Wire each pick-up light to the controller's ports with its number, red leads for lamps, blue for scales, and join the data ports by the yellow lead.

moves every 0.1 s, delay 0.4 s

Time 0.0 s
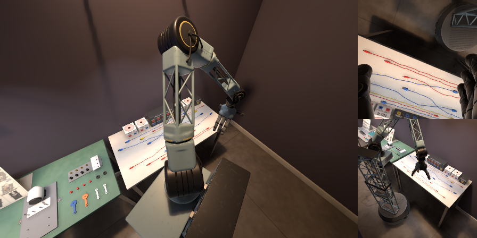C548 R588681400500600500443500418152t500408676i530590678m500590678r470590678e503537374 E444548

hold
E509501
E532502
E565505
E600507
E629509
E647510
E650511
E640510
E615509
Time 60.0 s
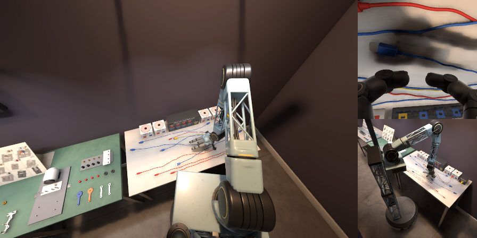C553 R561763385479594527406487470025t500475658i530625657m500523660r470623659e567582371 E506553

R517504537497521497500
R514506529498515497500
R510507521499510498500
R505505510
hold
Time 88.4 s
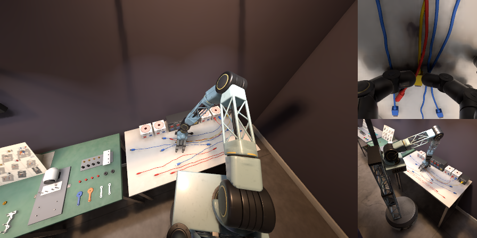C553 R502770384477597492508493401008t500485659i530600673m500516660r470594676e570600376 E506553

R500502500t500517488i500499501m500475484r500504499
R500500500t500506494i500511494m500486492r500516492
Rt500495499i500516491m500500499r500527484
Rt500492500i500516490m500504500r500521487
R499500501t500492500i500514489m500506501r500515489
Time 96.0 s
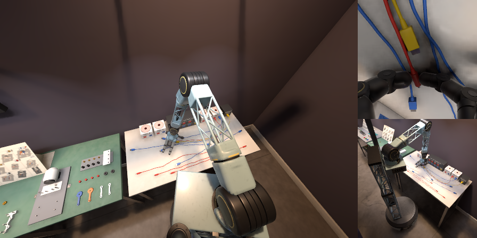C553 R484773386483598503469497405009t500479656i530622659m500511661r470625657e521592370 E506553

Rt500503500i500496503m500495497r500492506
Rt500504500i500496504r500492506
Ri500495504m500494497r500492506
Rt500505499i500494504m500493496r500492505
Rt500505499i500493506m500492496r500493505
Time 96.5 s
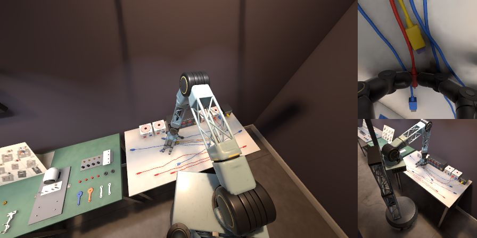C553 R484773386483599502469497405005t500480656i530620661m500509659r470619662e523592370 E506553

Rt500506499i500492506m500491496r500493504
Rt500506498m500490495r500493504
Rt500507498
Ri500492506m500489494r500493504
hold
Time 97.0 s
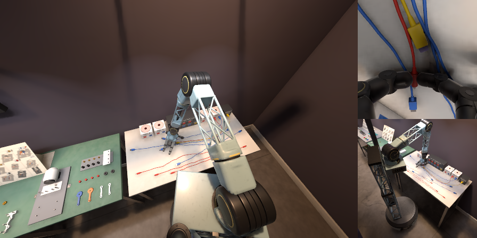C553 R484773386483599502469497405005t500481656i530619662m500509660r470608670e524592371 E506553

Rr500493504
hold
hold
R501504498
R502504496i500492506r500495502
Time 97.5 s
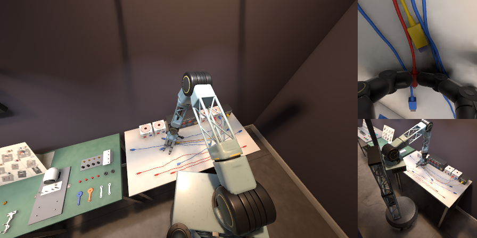C553 R484772386483598502469496405004t500481657i530618663m500508660r470603672e525593371 E506553

R503504494
R504501492t500508497i500492506r500496502
R504494492i500492505r500495502
R504484491503496499500
R505474486502488500500
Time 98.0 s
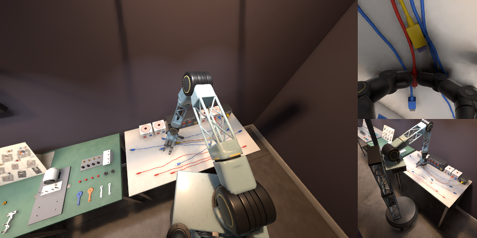C553 R484772384482598501469495405004t500481657i530615665m500508660r470599674e526592371 E506553

R507471479501481500500i500494503m500488493
R512476472500477500500i500493504
R512485467500475500500
R511496464500474500500i500494503
R512507466500474500500
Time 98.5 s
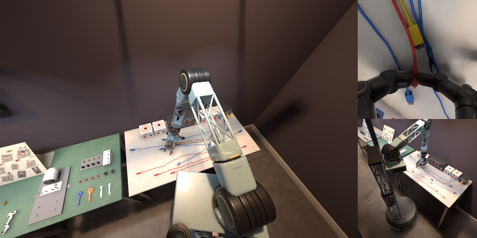C553 R487765379482598501478497403004t500482658i530606671m500509661r470594676e526582368 E506553

R511520470500476499500
R509528477499480499500i500497501
R504529486499488500500
R503523494
R502513498
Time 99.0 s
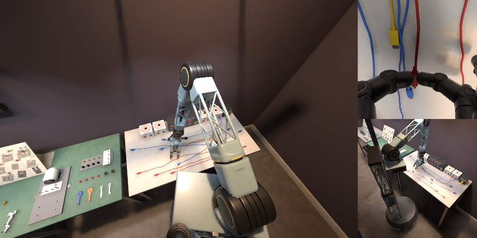C553 R492761363483598494522498402004t500482658i530598675m500509661r470594676e516579363 E506553

hold
hold
hold
R502506496
R502505495t500506497i500499501m500491494r500505498
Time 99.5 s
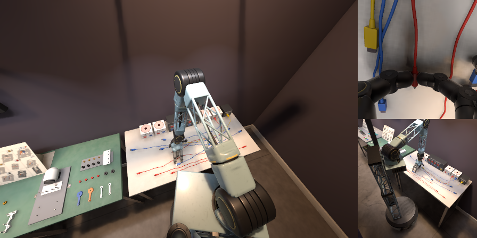C553 R493770358487599489536495407004t500482658i530600674m500509661r470594676e518587367 E506553

R502506495t500500499i500506497m500502497r500517491
R502507496502499504500t500495501i500513492m500511499r500519489
R502507496501500504500t500493501i500523485m500514500r500521487
Rt500494500i500521485m500512501r500517487
Ri500514489
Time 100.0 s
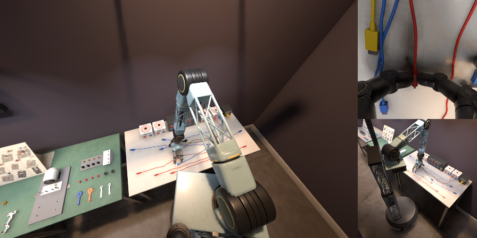C553 R493770358487599489535495406004t500482658i530600674m500509661r470597675e518587367 E506553

R499498501501500502500m500502500
R501491505i500502499
R504485508
R506485511500500501500i500499501
R507489515e535492509
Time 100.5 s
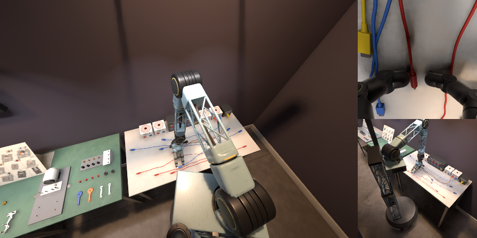C553 R494772357483598490535496406024t500476657i530625656m500523660r470624657e511588365 E506553

R508493518e510494501
R507493518500501501500e487493493
R508494520499501501500e480494491
R512497528499501502500i500502498e479500492
R517500535498501502500e484506496
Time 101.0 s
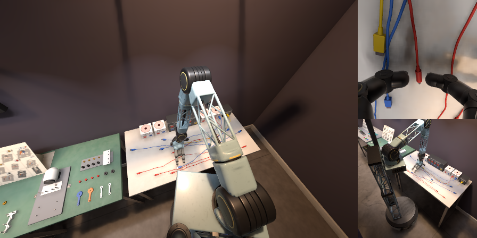C553 R495767362482598490535497406025t500475657i530624658m500523660r470625657e522583367 E506553

R515505531e491511501
R509507520499500501500e498512504
R505505509
R502502503
hold
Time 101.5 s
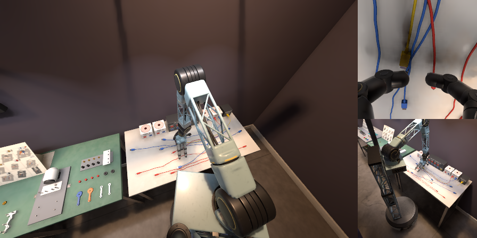C553 R502765375479597488534495406025t500475657i530623659m500523660r470625657e514584364 E506553

hold
R499503500498502499500
R499506499495503498500
R499509498494503498500
R499510498494503498500
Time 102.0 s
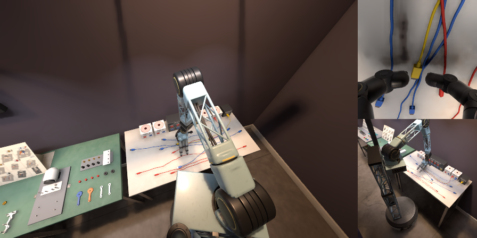C553 R503767379479597487534495406025t500475657i530623659m500523660r470625657e514586365 E506553

R501509499
R501507500498501499500
R500504502
R499501506500501500500
R499499511501502500500
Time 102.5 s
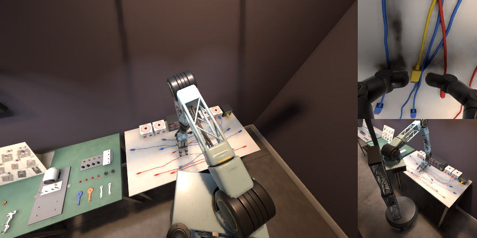C553 R503770378481596480529486405025t500475657i530623659m500523660r470625657e506592363 E506553

R498500512500502500500t500500501
R498500512
R498500511500501500500
R499500508502501500500
R500501504503501501500
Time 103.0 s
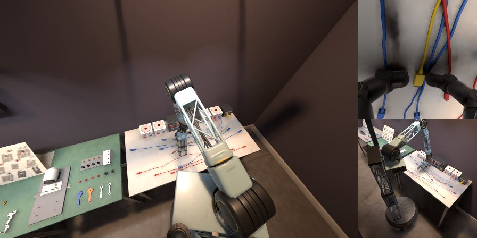C553 R503771381481596480527486405024t500475657i530623659m500523660r470625657e504594363 E506553

R500502501505501501500
R501502501505500501500
R501501501504500501500
hold
R500500500
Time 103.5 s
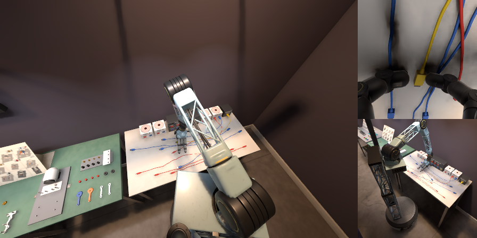C553 R502772385480596482526488404025t500475658i530623659m500523660r470625657e506594364 E506553

hold
hold
R501500497
R502500494
R502500495t500500499
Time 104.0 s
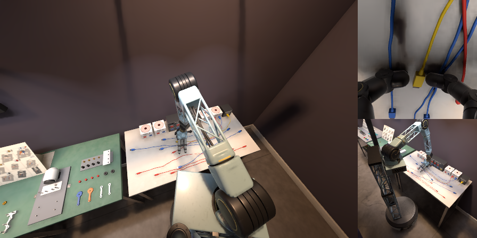C553 R502772385479597487525493404024t500475658i530623659m500523660r470625657e509593365 E506553

hold
hold
hold
R501501500t500503500i500502498m500497500
Rt500504500m500495500
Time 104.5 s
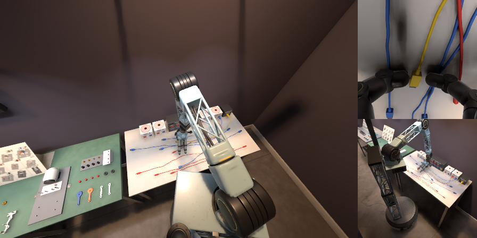C553 R503772384479597487525493404024t500475658i530623659m500523660r470625657e510592366 E506553

R501501500m500495500
R501501500t500503501m500495500
Rt500503501m500495500
R501502499m500495500
Rt500502499i500502498m500494497r500499501
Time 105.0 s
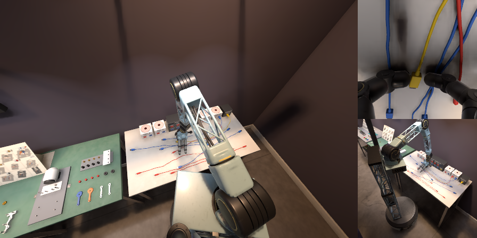C553 R503773384479597487525493404017t500478657i530622659m500519660r470625657e510593366 E506553

Rt500509495i500499501m500483490r500496504
Rt500516491i500496504m500474483r500493506
R500502500t500518490i500493506m500473482r500492506
Ri500491507r500492506
Rm500473482r500492506
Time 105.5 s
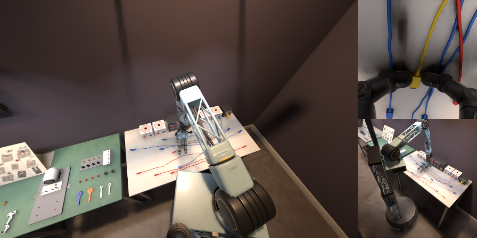C553 R503773384479597487526493404011t500480657i530621660m500515659r470624658e511593366 E506553

Ri500491506r500492505
Rt500518490i500491506r500492505
Rm500472482r500492505
Ri500508493r500513491
Ri500510492r500515489
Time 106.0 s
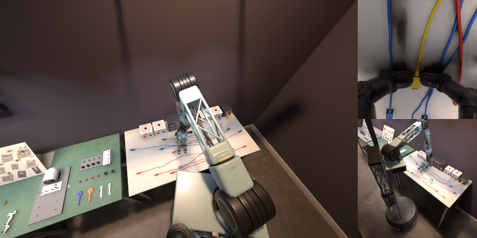C553 R503773384479597487525492404010t500481657i530617664m500514659r470611667e510593366 E506553

Rr500516488
Ri500503497r500510492
Ri500502499
Rt500517490
Ri500499501
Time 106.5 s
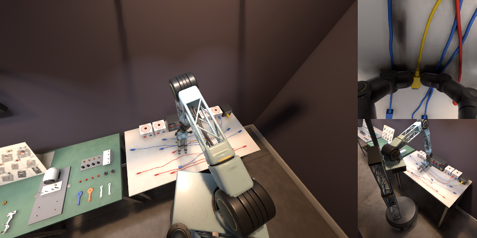C553 R503773384479597487525493404009t500482657i530624657m500514659r470622659e510593366 E506553

hold
hold
hold
R501492501500503500500
R503483502500507500500
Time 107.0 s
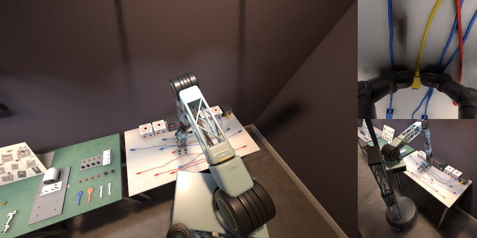C553 R503773384479597487525493404009t500482657i530623659m500514659r470627655e510593366 E506553

R506478505500514500500
R509480507500520500500
R513483511500525500500
R516485514501527501500
R519488514501527501500
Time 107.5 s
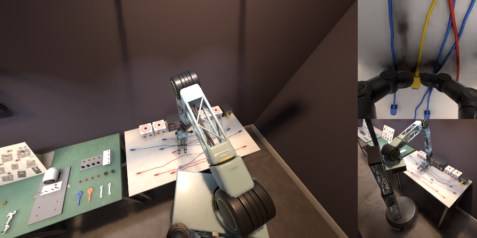C553 R504767385478597490516493402009t500482657i530621660m500514660r470627655e512588365 E506553

R520490515501527500500
R520492515500526500500
R520494515500527500500
R520495515501527500500
R521495515501527500500
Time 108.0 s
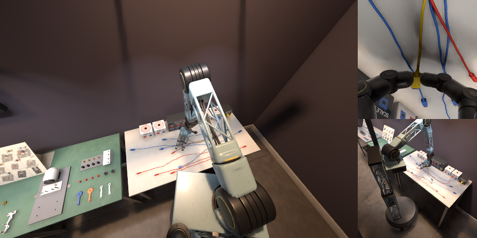C553 R511760392475597501471494405009t500482657i530621660m500514660r470627655e522580366 E506553

R521496515501526500500
R521497515501527499500
R522498515500527499500
R524498516500526499500
R535499523501520500500
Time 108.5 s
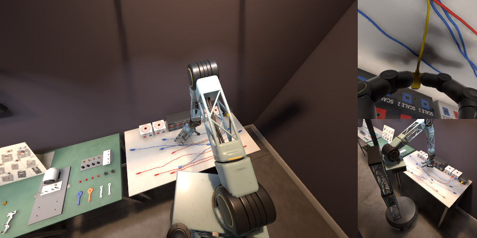C553 R522758400479597513430494428009t500482657i530621660m500514660r470627655e530577367 E506553

R544501529501514500500e538506509
R549507534501507500500e539512511
R547513534e529519511
R532518528500500500500e517525511
R515520521e508524509
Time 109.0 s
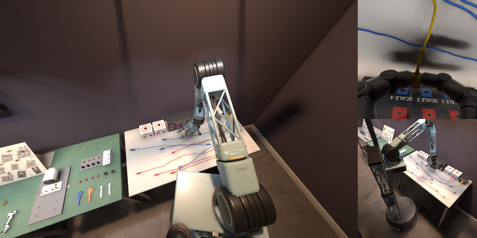C553 R538757410486597520408495460009t500482657i530621660m500514660r470627655e541578369 E506553

R504514512e502515505
Re500507502
hold
hold
R500500501
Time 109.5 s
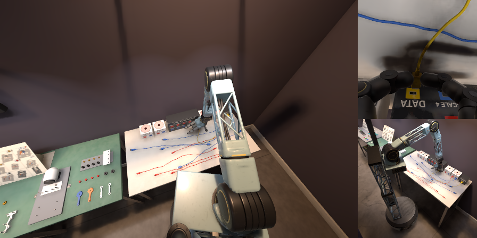C553 R551766422487597520407495462009t500482657i530621660m500514660r470627655e549588373 E506553

hold
R500500500
hold
R499500501500500499500
R498500504
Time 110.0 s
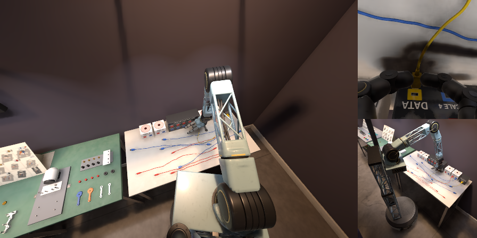C553 R551766423487597521407495462009t500482657i530621660m500514660r470627655e549588374 E506553

R497500507500499499500
R497501508499499499500
R497501508
R496500507
R498499507
R499499505
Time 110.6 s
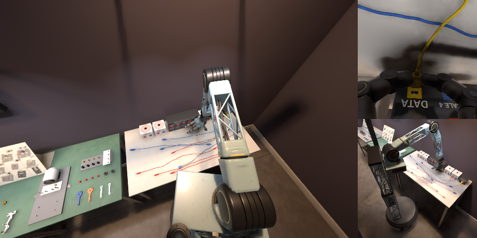C553 R550766425488597520408496462009t500482657i530621660m500514660r470627655e546589374 E506553

R499500505
R498500505
R498500505
hold
hold
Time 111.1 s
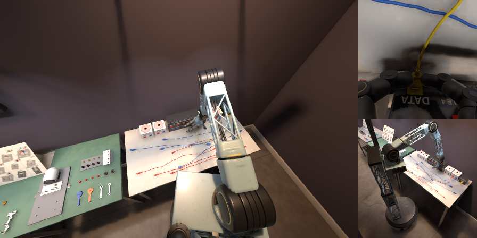C553 R549766428488597519408496462009t500482657i530621660m500514660r470627655e542591374 E506553

hold
R498500503501498500500
R497500504501496500500
R496500507
R494500509
R493500510
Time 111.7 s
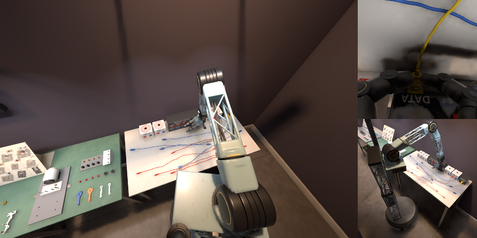C553 R549766429488597520408497461009t500482657i530621660m500514660r470627655e542591374 E506553

R494501509
R494500511i500504496r500501499
R494500512r500504495
R494500512
R494500511r500505495
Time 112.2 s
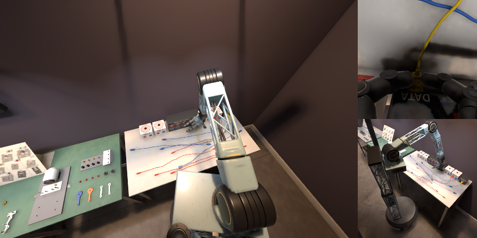C553 R548766430488597520409497459010t500482657i530621660m500514660r470627655e540592374 E506553

R495500507r500506494
R496500503
R498500501
R499501499r500494506e499500500
Re498501500
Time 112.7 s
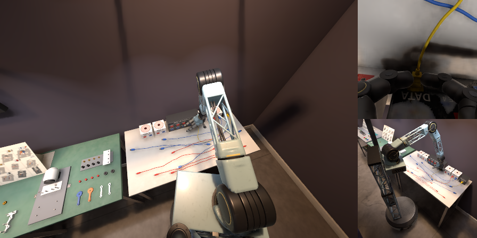C553 R548766431488597520409497458010t500482657i530621660m500515660r470628654e540592375 E506553

R498501499
R498501500499499500500r500496504
Rr500495505
Rr500494505
hold
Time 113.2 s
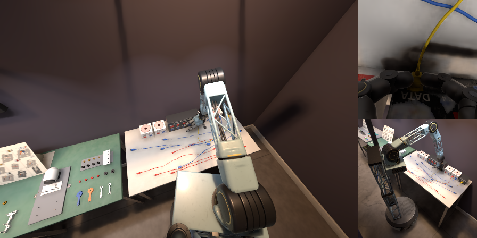C553 R549766430488597520409497459009t500482657i530621660m500514660r470628654e542591374 E506553

Rt500509495i500502498m500484492r500501499
Rt500501500i500501500m500499500
R498501499500500500500t500499500m500500501
R499501500501500500500t500499500i500501499m500501500r500500501
Rr500501500e511498501
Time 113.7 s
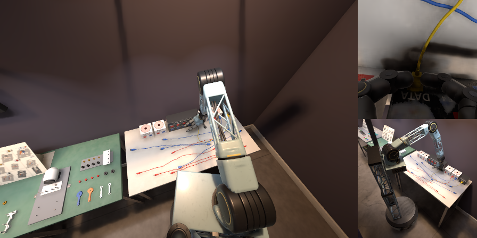C553 R548766430487597520409497458010t500482657i530621661m500514660r470624657e541592374 E506553

R500501500501500500500t500499500m500500499
R500500500t500495500i500499501m500504499
R500499500501500501500t500490500i500502499m500510499r500500501
R501495496501502501500t500487501i500503498m500514499r500499501
R504488490500505501500t500493500i500503497m500509500
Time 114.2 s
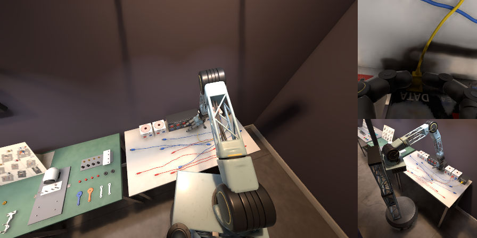C553 R548766430487597521409497458013t500480658i530621660m500516661r470626656e545591374 E506553

R506484485500509500500e508480494
R507485480500514500500m500500501r500502498e496481493
R508489476499518500500e476485492
R509490473499521500500
R509491470500524500500
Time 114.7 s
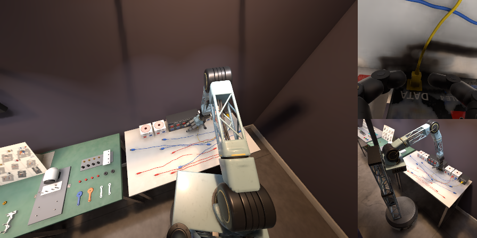C553 R549763428487597522407497462036t500469658i530623658m500529659r470623659e550586373 E506553

R512492467500526500500
R513493466500527500500
R513494467500527500500
R512496466500527500500
R513497465499526500500
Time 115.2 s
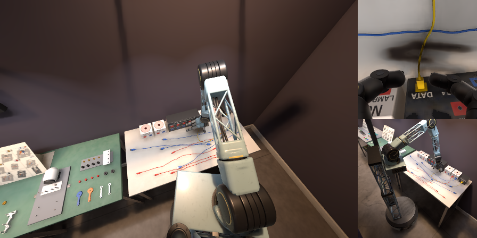C553 R554757415495597525400496497036t500469658i530624657m500529660r470623659e535579369 E506553

R514498465499526499500
R514499466499527500500
R513500466500527500500
R514500466500527500500
R514501466499526500500
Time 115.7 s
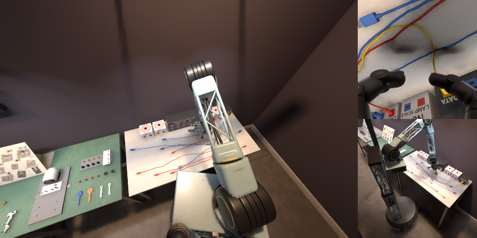C553 R561755398507597525410495542036t500469658i530624657m500528660r470623659e524577365 E506553

R515504468499526500500
R515509471499526500500
R510517486500526500500
R503523503500524500500
R498525511500518500500
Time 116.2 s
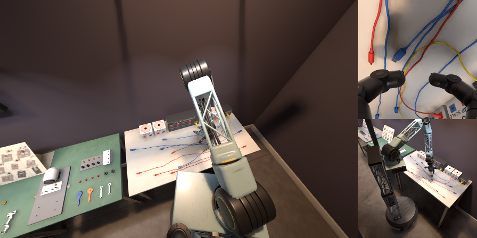C553 R568754381517597519439495579036t500469658i530624657m500528660r470623659e522577365 E506553

R498522509499512500500
R499514504500506500500
R499505502
hold
hold
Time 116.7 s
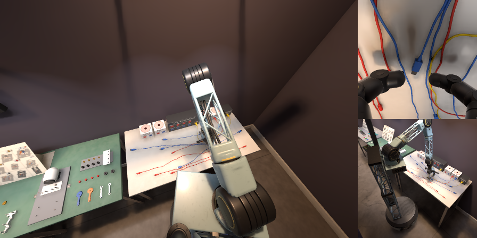C553 R571764377523597511474496596036t500469658i530624657m500528660r470623659e524586368 E506553

R500500500500500500500
R501501500t500504500m500496500r500502498
R501502500501500500500t500505500m500495500
R501504500502500501500t500505500m500495499
R501505499502501501500m500497500
R502507499503501501500t500499500m500498499
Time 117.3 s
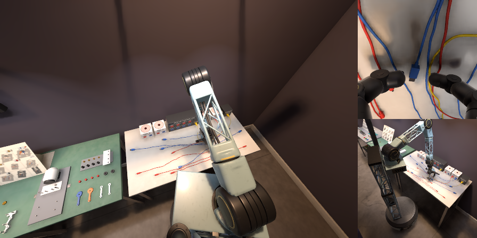C553 R571767378523597510478496597036t500469658i530624657m500528660r470623659e524588369 E506553

R502509499503501501500t500502498i500497503m500493497r500501499
R502510499503501501500t500501500i500501500m500499500r500503497
R501508500t500502500i500499500m500498500r500503497
R501505498t500501501i500501499m500503502r500505496
R500502495i500502498
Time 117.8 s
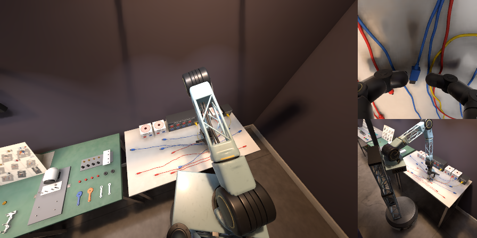C553 R571769378522597513479492597026t500473658i530624657m500523660r470622660e524591370 E506553

R500500491
R500500490500501500500r500501499
R501501491499502499500
R501501495496501499500
R500501498495500499500
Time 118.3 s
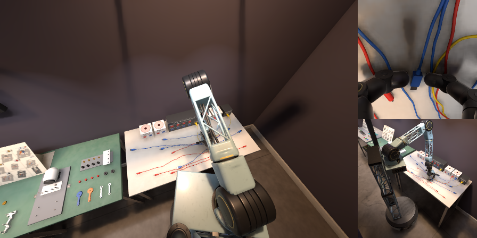C553 R572772377521597515479490597023t500476657i530622659m500522660r470624657e524594371 E506553

hold
hold
hold
hold
hold
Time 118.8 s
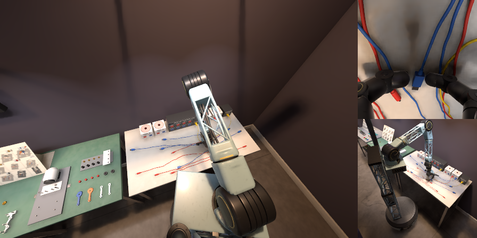C553 R572772374523597510481495598023t500476657i530623659m500522660r470625657e524594371 E506553

R500501502t500503501i500502498m500497500
R499502503t500505500m500495500
R499502503m500495500
Rt500504500m500495500
R500502502m500495500
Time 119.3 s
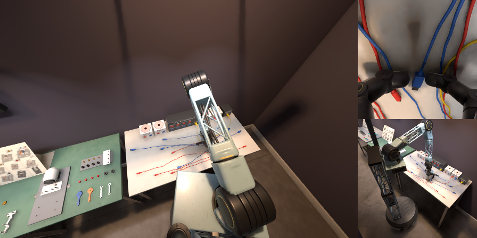C553 R572772374523597510481495598023t500476658i530623659m500522660r470625657e524594371 E506553

Rt500501499i500502498m500495497r500499501
Rt500508496i500499501m500484491r500495504
R500503501t500515491i500496503m500474483r500493506
Rt500517490i500492506m500473482r500493506
Rt500517491i500491507r500492506
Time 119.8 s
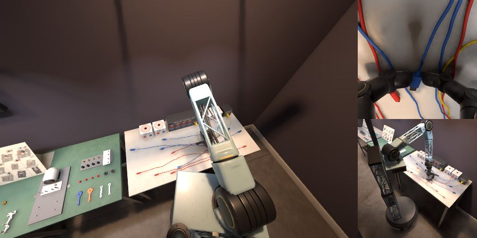C553 R572772375523597509481495598013t500480657i530622659m500517661r470625657e524594371 E506553

Rm500473483r500492506
Rt500517491r500492506
Ri500492506r500492505
Ri500510491m500473482r500513489
Ri500514486r500513490
